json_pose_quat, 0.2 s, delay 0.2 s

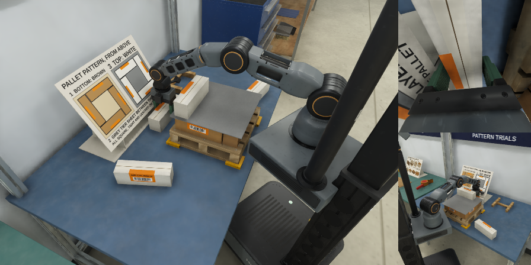R 598 298 61, 0 0 -100, -88 -48 0, 67. Base. Camera -220 715 791, 57 -43 -70, -60 -80 0
{"arm": {"position": [0.598, 0.298, 0.061], "rotation": [0.001, 0.861, -0.509, -0.001], "gripper": 0.067}, "base": [0.000, 0.000, 0.000]}

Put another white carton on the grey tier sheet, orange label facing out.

{"arm": {"gripper": 0.047}}
